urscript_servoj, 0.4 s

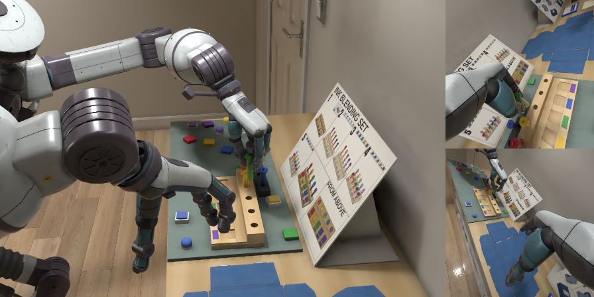R joints 88 112 -34 101 127 -74 -32, 499 -637 290, 0 0 -100, 87 50 0, 119, tips 21 -14 152, 30 130 154, 6 130 155. L joints 130 18 -81 99 74 -67 34, 725 -206 148, 3 -1 -100, -64 77 -3, 2, tips 21 -41 153, 24 -72 154, 9 -55 79. Torso joints 280. Base. Camera 443 -1235 763, 18 86 -48, 98 -22 -3
servoj([1.5330, 1.9593, -0.5970, 1.7589, 2.2149, -1.3000, -0.5588]) # right
rq_move(0) # right
set_thumb([0.021, -0.014, 0.152]) # right
set_index([0.030, 0.130, 0.154]) # right
set_middle([0.006, 0.130, 0.155]) # right
servoj([2.2727, 0.3136, -1.4220, 1.7290, 1.2893, -1.1629, 0.5998]) # left
rq_move(250) # left
set_thumb([0.021, -0.041, 0.153]) # left
set_index([0.024, -0.072, 0.154]) # left
set_middle([0.009, -0.055, 0.079]) # left
set_torso([0.280])
set_base([0.000, 0.000, 0.0000])

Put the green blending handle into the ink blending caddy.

servoj([1.5357, 1.9600, -0.6001, 1.7579, 2.2172, -1.2991, -0.5611]) # right
set_thumb([0.021, -0.013, 0.152]) # right
servoj([2.2282, 0.3020, -1.4461, 1.7442, 1.2247, -1.1358, 0.6332]) # left
rq_move(254) # left
set_thumb([0.022, -0.051, 0.150]) # left
set_index([0.026, -0.061, 0.151]) # left
set_base([0.000, 0.000, 0.0001])
